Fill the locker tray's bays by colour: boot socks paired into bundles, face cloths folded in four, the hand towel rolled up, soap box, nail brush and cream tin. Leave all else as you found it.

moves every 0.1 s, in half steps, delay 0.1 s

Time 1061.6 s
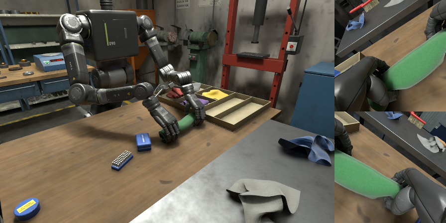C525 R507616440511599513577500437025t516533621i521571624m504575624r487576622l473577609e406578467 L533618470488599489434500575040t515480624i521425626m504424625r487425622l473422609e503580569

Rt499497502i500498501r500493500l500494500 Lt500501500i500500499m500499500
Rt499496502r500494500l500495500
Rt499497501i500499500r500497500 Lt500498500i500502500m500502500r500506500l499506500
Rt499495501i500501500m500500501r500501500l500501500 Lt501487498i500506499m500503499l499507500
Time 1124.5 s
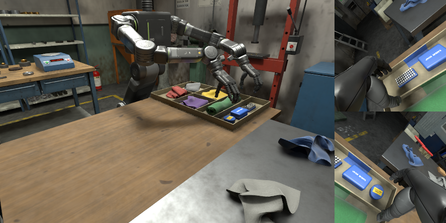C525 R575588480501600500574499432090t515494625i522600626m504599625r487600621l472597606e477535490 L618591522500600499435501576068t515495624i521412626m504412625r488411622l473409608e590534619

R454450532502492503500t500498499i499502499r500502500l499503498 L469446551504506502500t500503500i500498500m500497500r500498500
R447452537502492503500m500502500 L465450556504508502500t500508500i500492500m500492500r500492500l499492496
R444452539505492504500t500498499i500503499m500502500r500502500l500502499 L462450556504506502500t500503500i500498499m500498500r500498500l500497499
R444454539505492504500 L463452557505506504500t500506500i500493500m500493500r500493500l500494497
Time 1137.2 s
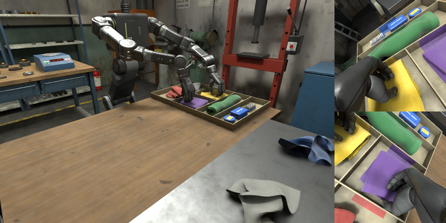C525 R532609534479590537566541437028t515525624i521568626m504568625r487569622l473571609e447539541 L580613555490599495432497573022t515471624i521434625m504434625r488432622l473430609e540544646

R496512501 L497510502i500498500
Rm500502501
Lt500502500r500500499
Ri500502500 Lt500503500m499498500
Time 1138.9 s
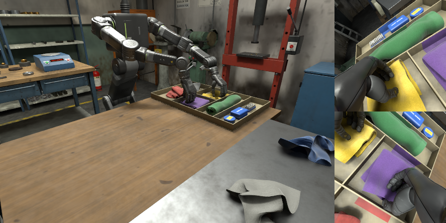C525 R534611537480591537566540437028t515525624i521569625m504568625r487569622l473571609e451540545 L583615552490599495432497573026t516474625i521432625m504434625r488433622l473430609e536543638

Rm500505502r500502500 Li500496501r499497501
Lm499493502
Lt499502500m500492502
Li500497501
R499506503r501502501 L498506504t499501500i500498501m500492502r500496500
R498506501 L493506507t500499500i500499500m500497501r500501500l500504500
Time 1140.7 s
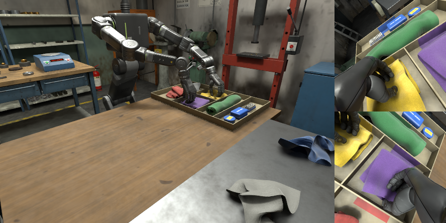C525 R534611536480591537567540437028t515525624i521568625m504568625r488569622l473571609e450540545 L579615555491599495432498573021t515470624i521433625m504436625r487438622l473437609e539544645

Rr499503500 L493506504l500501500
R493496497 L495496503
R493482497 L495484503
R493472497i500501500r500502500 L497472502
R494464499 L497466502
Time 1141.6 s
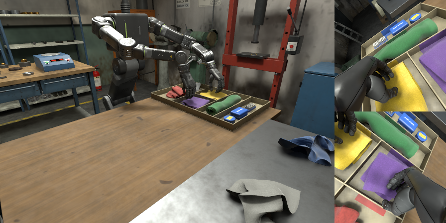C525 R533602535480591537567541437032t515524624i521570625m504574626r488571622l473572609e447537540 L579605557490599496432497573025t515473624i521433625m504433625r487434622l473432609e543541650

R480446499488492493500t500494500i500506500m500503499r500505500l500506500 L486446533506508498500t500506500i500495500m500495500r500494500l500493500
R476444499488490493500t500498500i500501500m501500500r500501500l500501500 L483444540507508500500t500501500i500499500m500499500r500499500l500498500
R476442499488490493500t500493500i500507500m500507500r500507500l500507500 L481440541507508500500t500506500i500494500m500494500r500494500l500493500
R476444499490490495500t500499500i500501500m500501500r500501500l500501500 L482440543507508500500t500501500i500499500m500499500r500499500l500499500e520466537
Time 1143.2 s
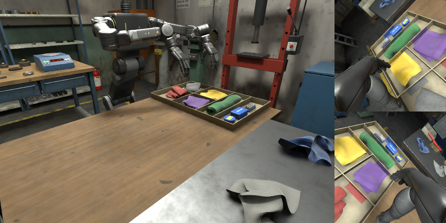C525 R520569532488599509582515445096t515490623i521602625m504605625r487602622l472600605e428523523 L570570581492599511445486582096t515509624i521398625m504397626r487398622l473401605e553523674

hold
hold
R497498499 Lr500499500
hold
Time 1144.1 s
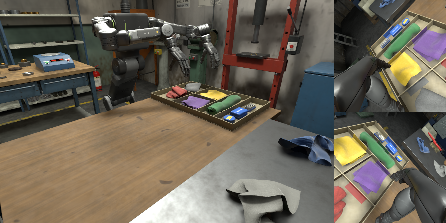C525 R520569532488599509582515445096t516488623i521606624m504607625r487607622l472604603e428523523 L570570581492599511445486582096t515512623i521398625m504393625r487393622l473399604e553523674

hold
hold
hold
hold
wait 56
done
